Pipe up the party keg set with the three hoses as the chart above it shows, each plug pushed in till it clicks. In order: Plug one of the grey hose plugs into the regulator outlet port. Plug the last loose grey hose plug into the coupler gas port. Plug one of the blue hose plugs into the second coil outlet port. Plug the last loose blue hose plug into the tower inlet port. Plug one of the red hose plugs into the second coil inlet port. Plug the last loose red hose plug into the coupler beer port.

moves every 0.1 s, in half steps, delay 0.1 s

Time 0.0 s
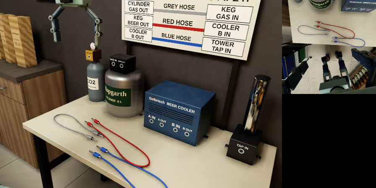C524 R448540440500600502596500472138e411478360

hold
B505499500
B516498500
B531496500
B545493501
B553492501
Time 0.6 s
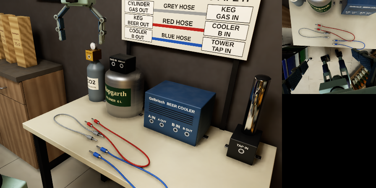C524 R451539448500600502596500472138e413477366

B555492501
B553492501
B546493501
B535495500
B519498500
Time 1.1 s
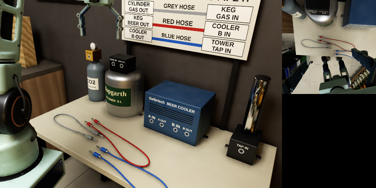C524 R463540474500600501596501473138e425478393

hold
hold
hold
hold
hold
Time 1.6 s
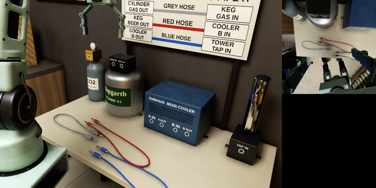C524 R464540476500600502596501473138e427478397

hold
R499516498502512499494
R496534498504524499483
R494554495508536497500
R491568494508548494480
R488574493508554494500
